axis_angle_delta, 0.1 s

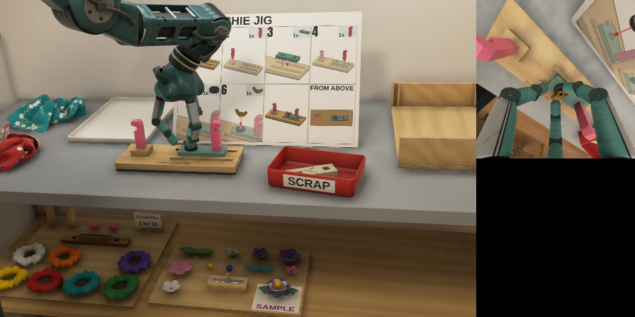R 456 -184 63, -1 0 -100, 35 -94 -1, 29, tips 0 -23 152, 20 11 153, -19 11 152. Camera -575 -635 541, 86 28 -43, 28 -96 -6

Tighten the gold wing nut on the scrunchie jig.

position: 0.0 0.0 -0.3; rotation: -0.01 -0.02 -1.00 1.5; gripper: 2.8; thumb: 0.0 0.0 0.0; index: 0.1 0.0 0.0; middle: 0.0 0.0 0.0
